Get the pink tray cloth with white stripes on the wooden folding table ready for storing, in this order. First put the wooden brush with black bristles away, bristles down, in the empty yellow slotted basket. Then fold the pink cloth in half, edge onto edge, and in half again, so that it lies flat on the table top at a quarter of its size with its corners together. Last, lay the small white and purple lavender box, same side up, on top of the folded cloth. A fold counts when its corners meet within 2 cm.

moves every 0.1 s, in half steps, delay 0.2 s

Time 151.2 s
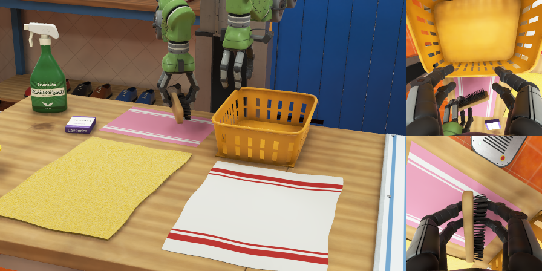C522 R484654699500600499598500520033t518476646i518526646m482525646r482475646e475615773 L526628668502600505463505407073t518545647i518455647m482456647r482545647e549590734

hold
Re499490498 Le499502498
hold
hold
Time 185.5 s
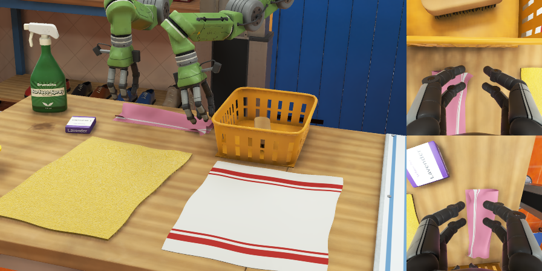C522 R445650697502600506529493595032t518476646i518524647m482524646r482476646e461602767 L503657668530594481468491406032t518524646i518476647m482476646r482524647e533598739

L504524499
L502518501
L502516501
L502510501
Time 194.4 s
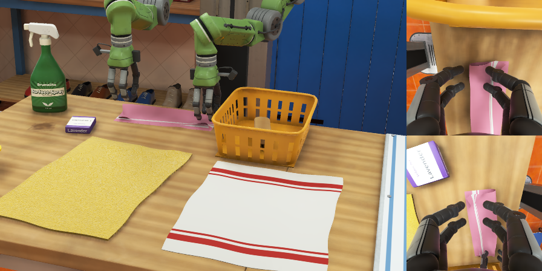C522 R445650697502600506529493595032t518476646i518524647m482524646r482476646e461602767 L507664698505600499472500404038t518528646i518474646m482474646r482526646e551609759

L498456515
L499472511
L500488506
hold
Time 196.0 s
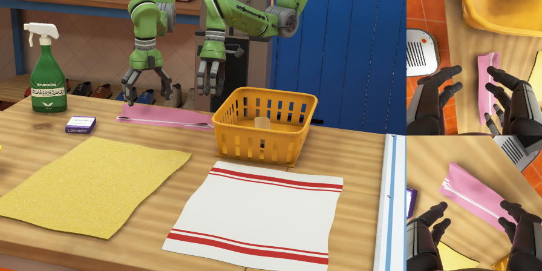C522 R463653696502600502593498536103t519440647i518559647m482560647r482441647e468609769 L508651709492594467473466410045t518530646i518469646m482469646r482531646e568612780

R541526499499558502500t500494500i500503500r500497500 L496510547468500511500
R525542499498536501500t500497499m500501500 L487520553470500510500
R511554501498516501500t500499499 L479528560470500510500
R501552502499506498500 L474534563467500509500
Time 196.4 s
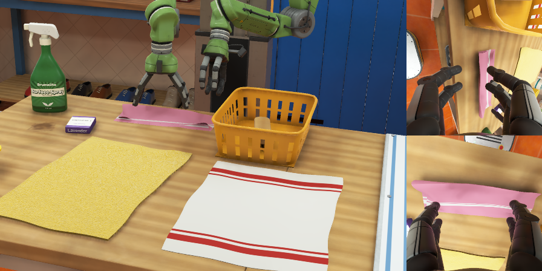C522 R473656696500600501599500487126t519427647i518574647m482574647r482425647e471614769 L509651716485583447476445420045t518530646i518469646m482469646r482531646e583614788

R498540501 L474534565467500509500
R499526502 L474534565470500510500
R501514504498496501500 L476534563472500510500
R503504503498484501500 L477540552474502509500
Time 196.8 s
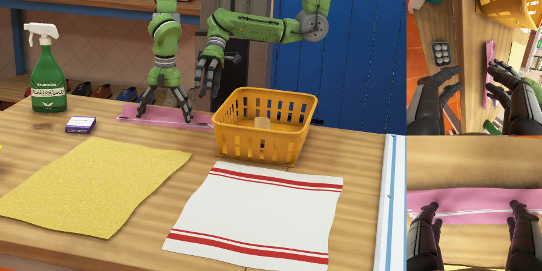C522 R475666695500600501598500479126t519426647i518574647m482574647r482426647e472618771 L504656728480568429480427435045t518530646i518469646m482469646r482531646e593615781

R503504503500470500500r500501500 L479542539479502506500
R504504501500458500500 L487538522488500503500
R506504500500450500500m500499500 L494530508
R511504501500444500500i500499500 L498518501500500500500
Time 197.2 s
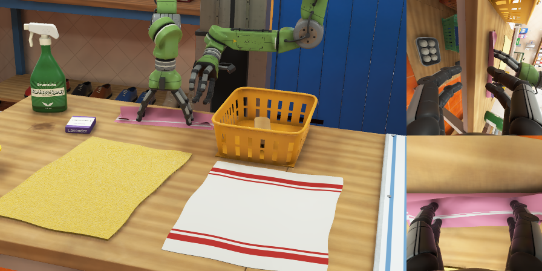C522 R475667695500600500599500489126t519426646i518574647m482574647r482425647e472618771 L499664738476552418485415450045t518530646i518469646m482469646r482531646e588619772

R511504503500440500500r500501500
R511504503501434502500
R511504503501432502500
R511504501502432499500
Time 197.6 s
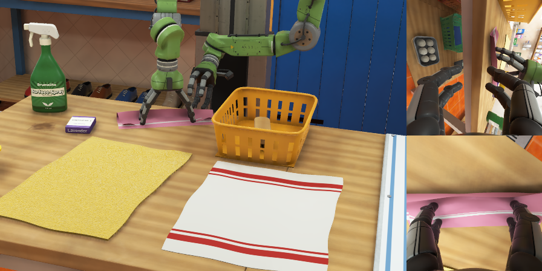C522 R477668695500600499597500525126t519426646i518574646m482574647r482425646e472617771 L498668738476550417486413452045t518530646i518469646m482469646r482531646e586620772

R511504501500432500500t499501501m500499500
R511502501500432500500
R511502503500434500500
R511504501500440500500
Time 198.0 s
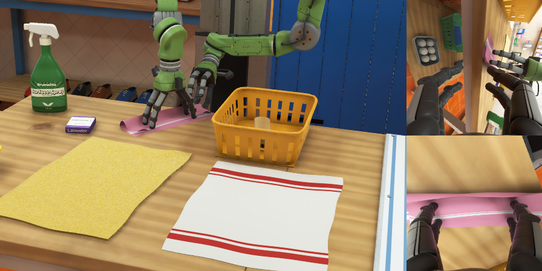C522 R479668694500600500575500566126t519425646i518574646m482574647r482426646e473616770 L498668738476550417486414452045t518530646i518469646m482469646r482531646e586620772

R509504502500446500500i500499500
R507504502500452500500
R505504503500460500500
R503504503500476500500i500499501
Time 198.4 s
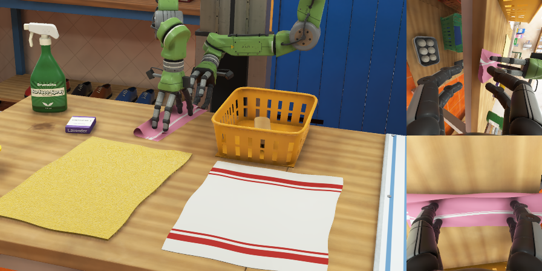C522 R481668694500600500542500591126t518426647i518574646m482574646r482426646e474615770 L498668738476550417486414452045t518530646i518469646m482469646r482531646e586620772

hold
R499504504502496499500
R499504504t500501500
hold
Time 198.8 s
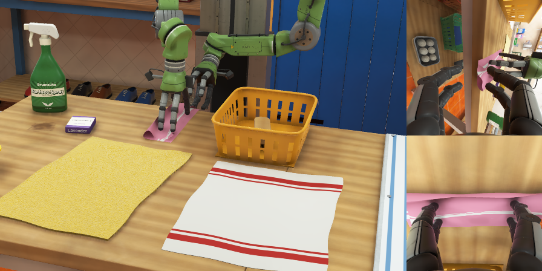C522 R482667694500600499525500597126t518426647i518574646m482574646r482426646e474615770 L498668738476550417486414452045t518530646i518469646m482469646r482531646e586620772

Rt500502500
hold
Rm500500501
L499500502
Ri500498501r500500501
hold
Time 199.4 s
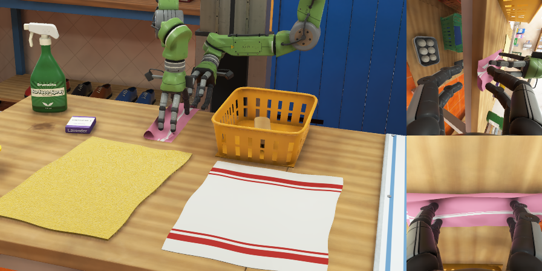C522 R482668694500600500524500597126t518426646i518574647m482574646r482426646e474615769 L498668738476550417486414452045t518530646i518469646m482469646r482531646e586620772

hold
Rm500500499
hold
Rt501500500
R499494504i500499500
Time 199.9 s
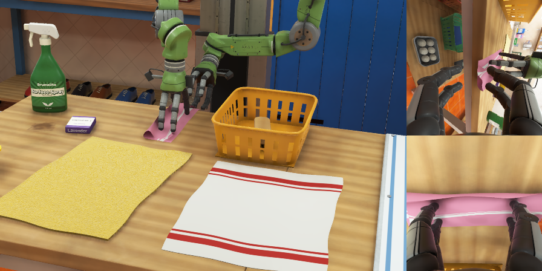C522 R482667694500600500524500597126t518427646i518574647m482574647r482426647e474615769 L498668739476550417486414452045t518530646i518469646m482469646r482531646e586620772

R499478504r500500499
R494454502500502500500 L497500497
R487434499500508500500t499499500i500501499 L492502492
R463436493500522500500 L485506483
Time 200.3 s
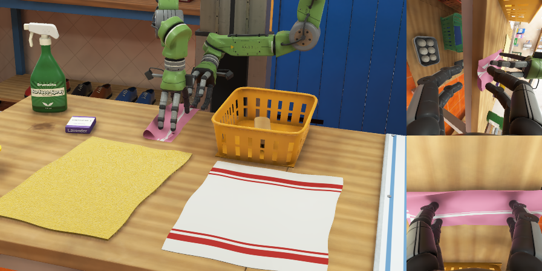C522 R482666694500600500524500597126t519427646i518573647m482574646r482426647e474614770 L498668738476550417486414452045t518530646i518469646m482469646r482531646e586620772

R434452485500540500500 L480508472
R402474477500558500500i500501500 L478508465
R383488472500568500500 L481506462
R374498472502574501500 L486506462
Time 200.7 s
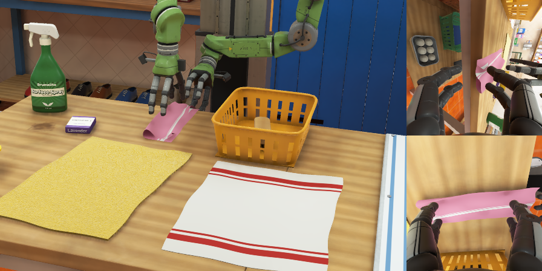C522 R475654692500600500539500592126t518426646i518573646m482574646r482426646e472610767 L496669735476550417486414452045t518530646i518469646m482469646r482531646e584621774

R372498473501576502500 L489506466
R374498472501576502500 L491504475
R372498473499576502500 L495502483
R377496473499574502500 L498500492
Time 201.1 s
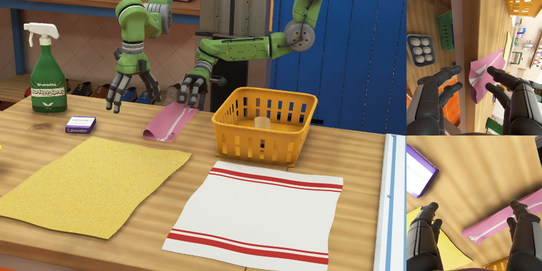C522 R450653686501600501579499562126t518426646i518574646m482574646r482426646e462608760 L492671727476551417486414452045t518530646i518469646m482469646r482531646e582622777

R383496474498570501500
R405496478498556501500
R434498485499540502500
R467498492499522502500
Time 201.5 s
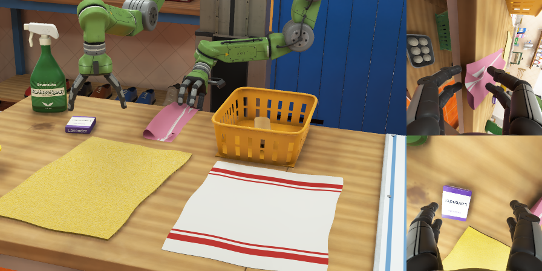C522 R425653680501600501599499514126t518426646i518574646m482574646r482426646e450602752 L491671724476551417486414452045t518530646i518469646m482469646r482531646e581622778

R489496499 L502498501
R501498502
hold
hold
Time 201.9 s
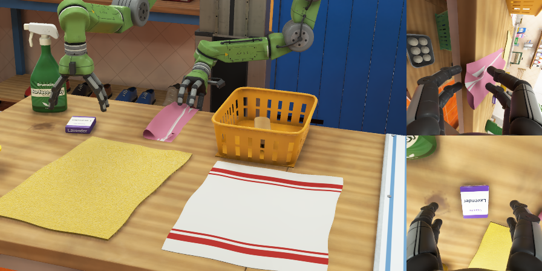C522 R415653678501600500600499494126t518426646i518574646m482574646r482426646e445599748 L491671724476550417486414452045t518530646i518469646m482469646r482531646e581622778

Lt500496500i500504500m500504500r500496500
L501498502
L501498504t500496500i500504500m500504500r500496500
L502496506t500496500i500504500m500504500r500496500
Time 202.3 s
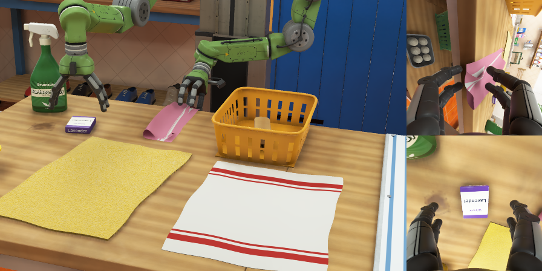C522 R415653678500600500600500494126t518426646i518574646m482574646r482426646e445599748 L491671724476550417486414452041t518528646i518471646m482471646r482529646e581622778

L502496506t500496500i500504500m500504500r500496500
L502496506t500496500i500504500m500504500r500496500
L502498506t500496500i500504500m500504500r500496500
Lt500496500i500504500m500504500r500496500
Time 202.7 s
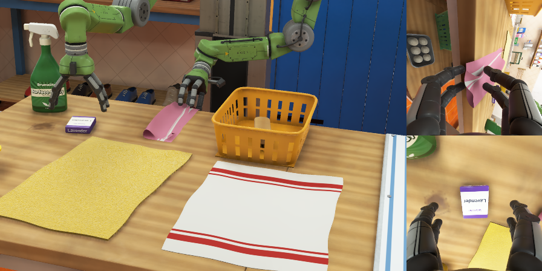C522 R415653678500600500600500494126t518426646i518574646m482574646r482426646e445599749 L491670725476550417486414452032t518523646i518476646m482475646r482524646e582622778

L499496504t500496500i500504500m500504500r500496500
L500496506t500496500i500504500m500504500r500496500
L500496506t500496500i500504500m500504500r500496500
L502498506t500496500i500504500m500504500r500496500
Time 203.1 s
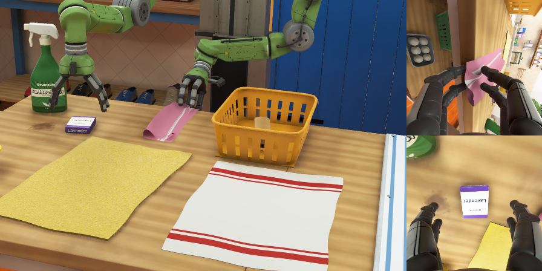C522 R415653678500600500600500494126t518426646i518574646m482574646r482426646e445599748 L491670725476550417486414452022t518518646i518480646m482480646r482520646e582622777

L501496504t500496500i500504500m500504500r500496500
L501496504t500496500i500504500m500504500r500496500
L501496504t500496500i500504500m500504500r500496500
L502498506t500496500i500504500m500504500r500496500
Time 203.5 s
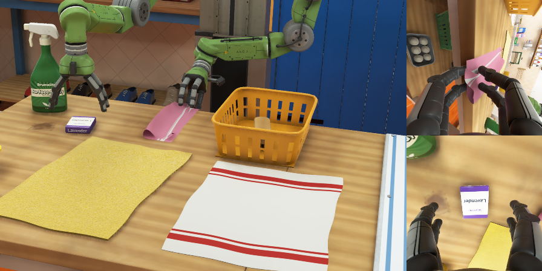C522 R415653678500600500600500494126t518426646i518574646m482574646r482426646e445599749 L491669726476550417486414452012t518513646i518485646m482485646r482515646e582622777

L501492502t500496500i500504500m500504500r500496500
L499482498504500499500t500496500i500504500m500504500r500496500
L498466494510500497500t500496500i500504500m500504500r500496500
L497450490515500496500t500496500i500504500m500504500r500496500
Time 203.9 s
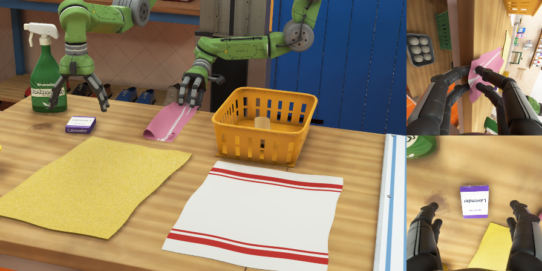C522 R415653678500600500600500494126t518426646i518574646m482574646r482426646e445599749 L491668726476551417486414451003t518508646i518489646m482489646r482511646e582622777

L496438486521500494500t500496500i500504500m500504500r500496500
L498430484527500493500t500495500i500505500m500504500r500495500
L495426481529500492500t500494500i500506500m500505500
L493428475529500492500t500494499i500507499m500506499r500493499
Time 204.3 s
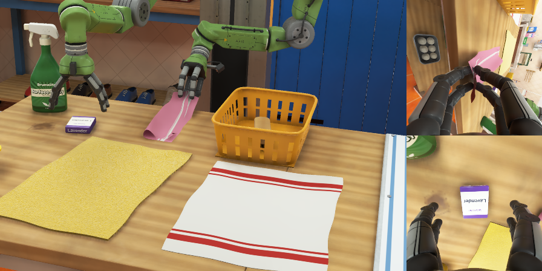C522 R415653678500600500600500494126t518426646i518574646m482574646r482426646e445599748 L490658724478561424483421441000t518506647i518491647m482492647r482508647e581620779

L488432464528500490500t500497498i500503499m500508499r500493499
L487438454530500490500t500490495i500512495m500511495r500489495
L483450446530498490500t500481490i500524487m500523487r500477487
L481462439531498492500t500474485i500534479m500533478r500466478
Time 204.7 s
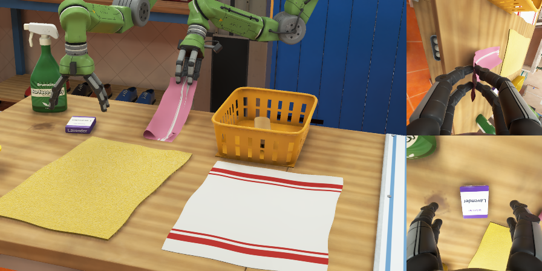C522 R415653678500600500600500494126t518426646i518574646m482574646r482426646e445599748 L488645718482577439478436426000t518505648i518492648m482492649r482507649e573617780

L482472432531500492500t500473484i500535478m500534477r500465477
L481480429528500490500
L480490425528500490500m500533478
L478498421527500493500
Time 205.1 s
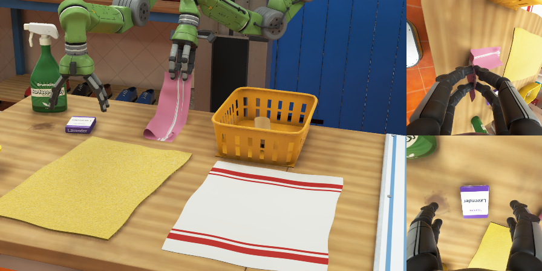C522 R415653678500600500600500494126t518426646i518574646m482574646r482426646e445599749 L485638706487590458475456414000t519503648i518494647m482494647r482506648e555612772

L480506418525500493500
L480514418523500494500
L484516432517500495500
L489512453512500499500r500466477
